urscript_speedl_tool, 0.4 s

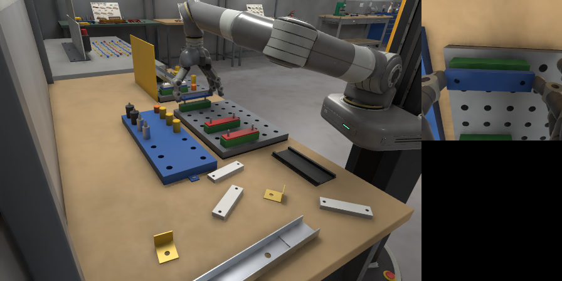R -49 333 970, 2 100 3, 86 -3 50, 114, tips 0 -72 176, 30 95 176, 0 65 178, -30 95 176. Base. Camera 1282, 1 48 87, 100 -3 0

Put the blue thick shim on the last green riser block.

speedl(in_tool([0.000, -0.001, 0.033, 0.00, 0.00, 0.00]), a=5)
rq_move(90)
set_thumb([0.000, 0.000, 0.000])
set_index([0.000, 0.000, 0.000])
set_middle([0.000, 0.000, 0.000])
set_ring([0.000, 0.000, 0.000])
set_base([0.000, 0.000, 0.000])
